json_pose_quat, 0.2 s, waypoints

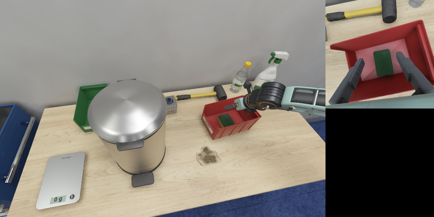R 795 70 147, 48 2 -88, 5 -100 0, 68. Camera 397 495 749, 59 -11 -80, -18 -98 0
{"arm": {"position": [0.795, 0.070, 0.147], "rotation": [0.004, -0.968, -0.025, -0.250], "gripper": 0.068}}

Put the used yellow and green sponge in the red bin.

{"arm": {"position": [0.777, 0.069, 0.204], "rotation": [0.009, -0.945, -0.024, -0.327]}}
